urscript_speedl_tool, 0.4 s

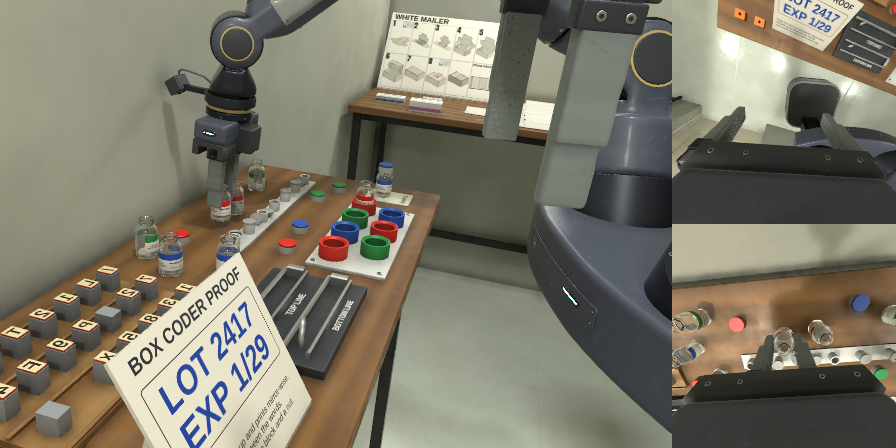R -144 304 806, -9 100 2, 28 0 96, 28. L 108 70 301, 0 100 0, 4 0 100, 110. Camera 353, 3 38 92, 100 -9 0

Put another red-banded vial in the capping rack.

speedl(in_tool([-0.050, -0.012, -0.106, 0.00, 0.00, 0.00]), a=5) # right
rq_move(197) # right
speedl(in_tool([0.000, 0.000, 0.000, 0.00, 0.00, 0.00]), a=5) # left
rq_move(0) # left
